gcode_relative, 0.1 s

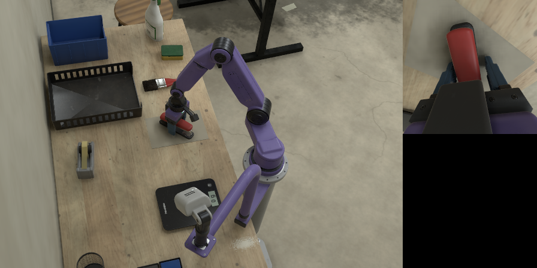R 380 -3 19, 0 0 -100, -3 -100 0, 59. Camera -217 1006 1579, 26 -53 -81, -86 -51 6

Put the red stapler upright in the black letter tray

G4 P0
